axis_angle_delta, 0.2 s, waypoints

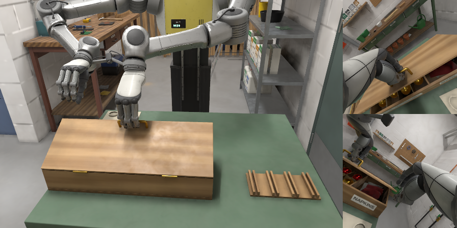R 672 -335 191, 57 0 -82, 82 0 57, 31, tips 15 27 135, 25 74 136, 7 74 135, -12 75 131. L 765 -137 159, -1 0 -100, -100 0 1, 0, tips 18 -47 133, 24 -57 135, 6 -55 134, -11 -59 131. Base. Camera 1416 73 539, -88 -12 -47, -11 99 -3

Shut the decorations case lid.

right position: -1.8 -1.4 0.9; rotation: 0.04 1.00 0.00 3.5; gripper: 3.4; thumb: 0.0 -0.3 0.0; index: 0.0 0.1 0.0; middle: 0.0 0.2 0.0; ring: 0.0 0.1 0.0
left position: -0.7 0.0 -0.9; rotation: -0.03 -1.00 -0.02 1.7; thumb: -0.3 -1.0 -0.4; index: -0.1 1.0 -0.4; middle: 0.0 0.2 -0.2; ring: -0.1 0.4 -0.2
base: 0.0 0.0 0.0
